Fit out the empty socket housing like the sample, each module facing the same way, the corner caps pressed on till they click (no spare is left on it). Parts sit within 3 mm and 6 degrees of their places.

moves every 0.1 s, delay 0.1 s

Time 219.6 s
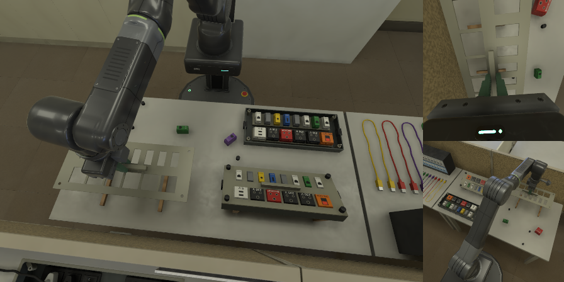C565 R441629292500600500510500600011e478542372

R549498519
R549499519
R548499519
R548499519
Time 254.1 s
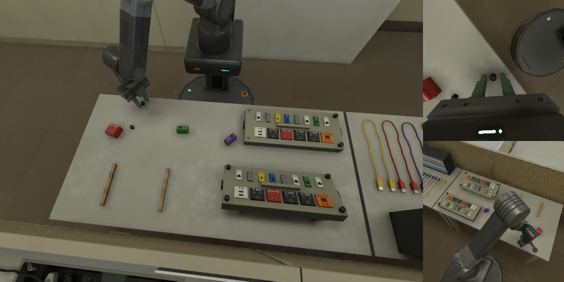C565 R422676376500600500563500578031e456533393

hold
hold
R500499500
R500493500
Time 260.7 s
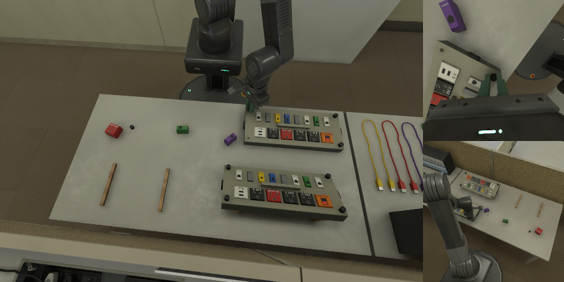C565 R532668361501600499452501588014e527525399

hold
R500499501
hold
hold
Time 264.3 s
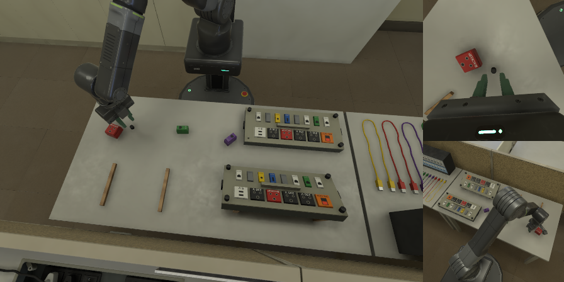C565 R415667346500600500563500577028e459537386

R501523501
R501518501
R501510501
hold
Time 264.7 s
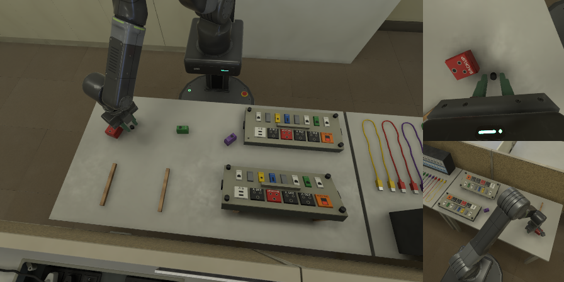C565 R415676347500600500563500577028e457541382

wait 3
R501499501
hold
R502499501
hold
hold
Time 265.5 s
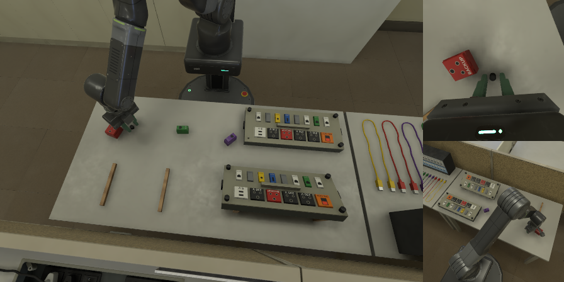C565 R416676347500600500563500577028e457542381

hold
R500499500500500500472
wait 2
R501499501
hold
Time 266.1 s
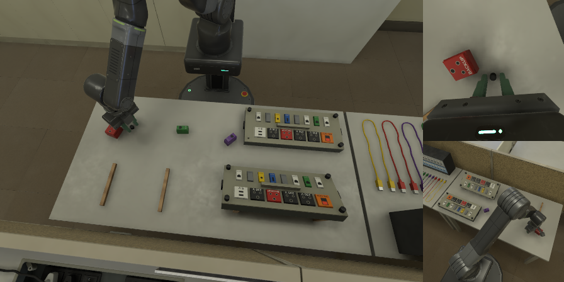C565 R416676346500600500563500577028e457542381

hold
R501496501
R501489501
R501480501
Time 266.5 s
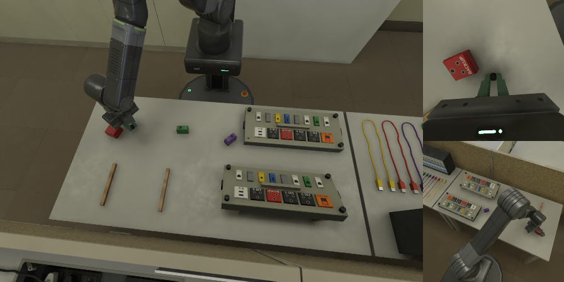C565 R416676347500600500563500577014e457542382

R503468501
R508464499500498500500
R520472498500495500500
R534485496500491500500
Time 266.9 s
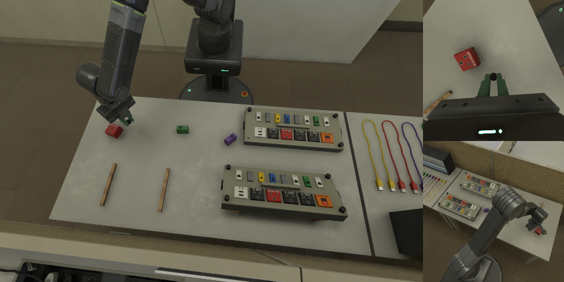C565 R417664346500600500562500578014e461535387

R549494493500488500500
R560497492500485500500
R566499492500483500500
R567499491500483500500
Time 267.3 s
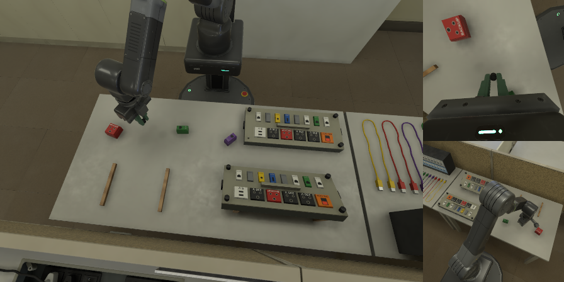C565 R436660344500600500548500588014e473529389

R567500491500483499500
R567499491499483499500
R568499491499483499500
R568499491500482499500
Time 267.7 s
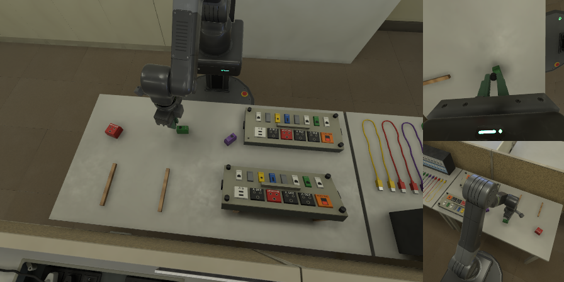C565 R465660340499600500524500597014e489527389

R567500491500482499500
R567500491500483499500
R568500491500483500500
R567499490500483500500
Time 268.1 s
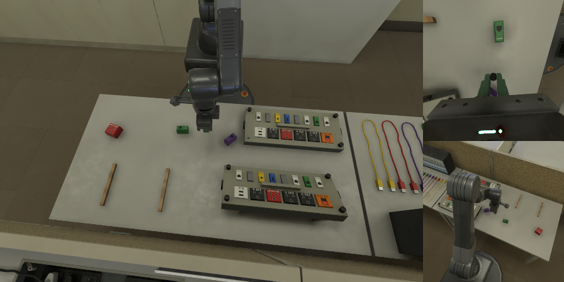C565 R494660336499600500498500600014e505526389

R564499491500483499500
R557500492500485499500
R545500494500489499500
R530502496499492499500
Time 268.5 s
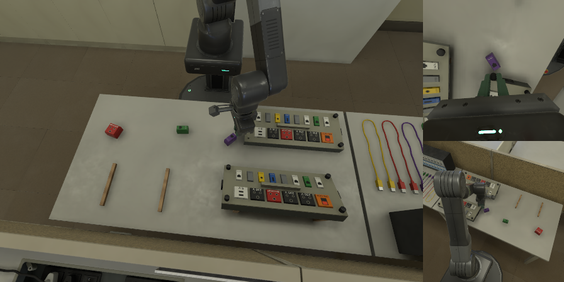C565 R521660332499600500474499597014e519528389

R515508498
R505511499500499499500
hold
R499501501
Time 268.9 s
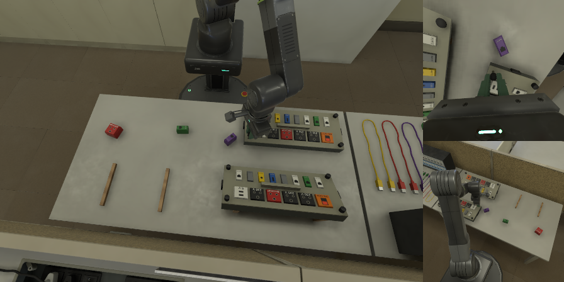C565 R530663331500600500467500595014e524531387

hold
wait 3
R499500501
hold
hold
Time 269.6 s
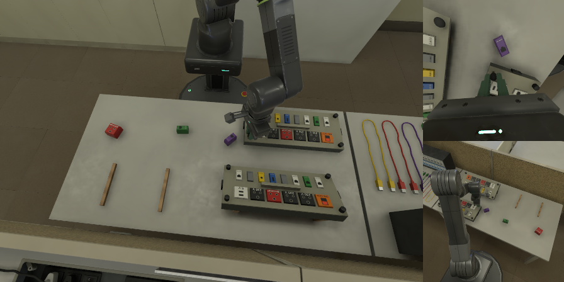C565 R530664331500600500467500595014e524531387

R499499501
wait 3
R500501500
R500503500
R499504501
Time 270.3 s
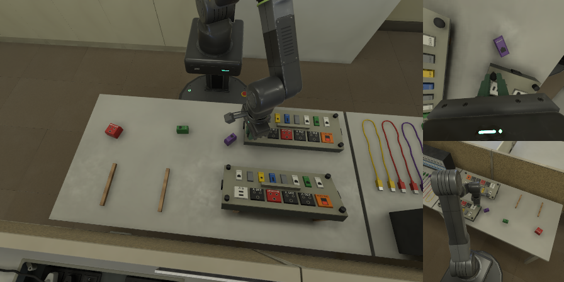C565 R530664331500600500467500595014e524531386

R499505502
R499505501
R500505501
R499505501
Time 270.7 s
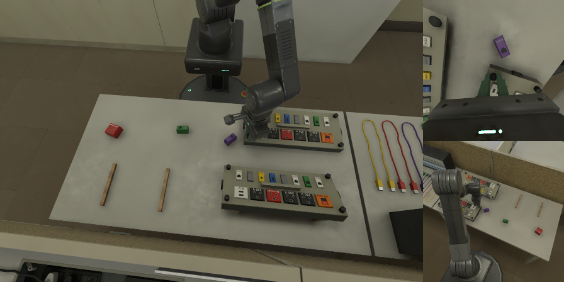C565 R530666331500600500467500595014e524533385

R499505501
R499505501
R499506501
hold
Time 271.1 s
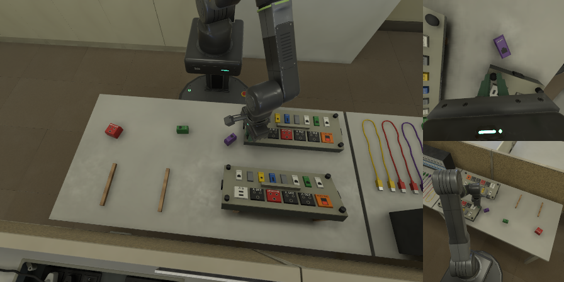C565 R530668331500600500467500595014e525533384

R499505501
R499503501
hold
R499502501
hold
hold
R499499501
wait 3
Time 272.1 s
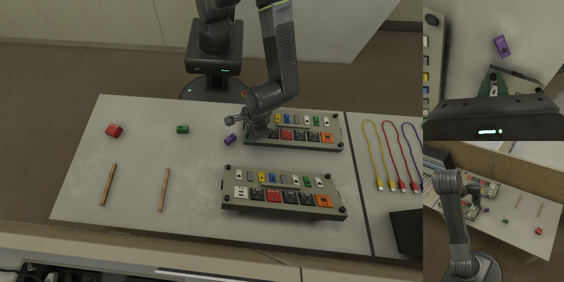C565 R530668331500600500467500595014e525533384

R499499501500500500514
R499499501500500500507
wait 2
R500498500
R500492500
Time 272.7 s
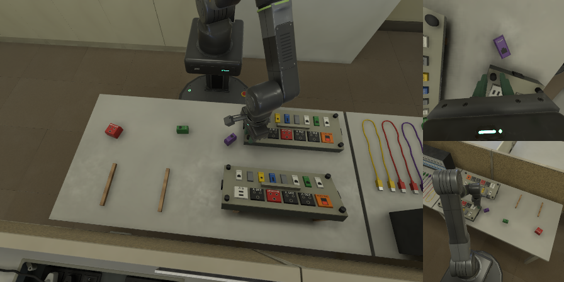C565 R530668331500600500467500595022e525533384

R499484501
R498470504
R498458508
R496451516
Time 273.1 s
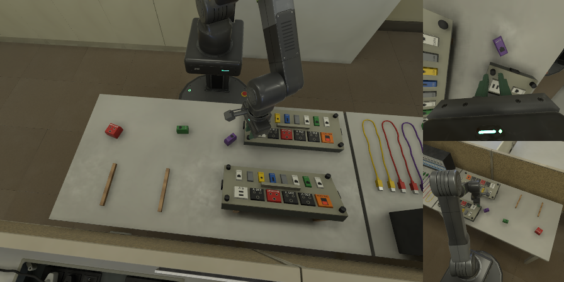C565 R529658332500600500467500595021e523530389

R494450525
R493455531
R493465532
R494479525
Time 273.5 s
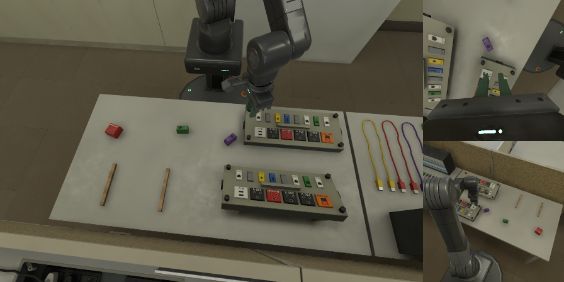C565 R527639342500600500467501594021e516518407

R496491516
R498498507
hold
hold
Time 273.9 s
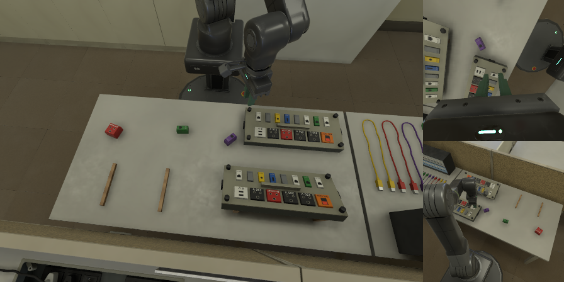C565 R526635348500600500467500595021e512515416

hold
hold
hold
hold
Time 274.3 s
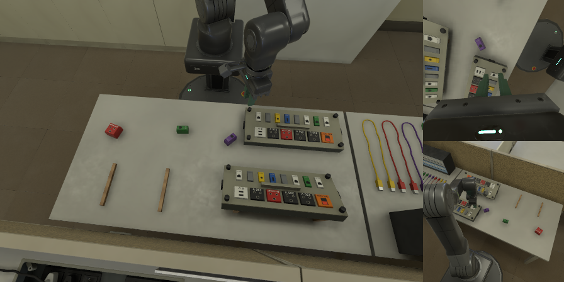C565 R526635348500600500467500595021e512515416

hold
hold
hold
hold
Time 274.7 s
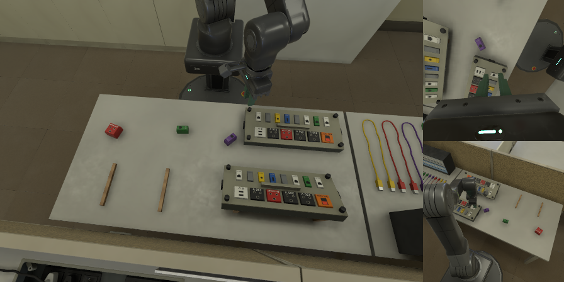C565 R526635348500600500467500595021e512515416

done
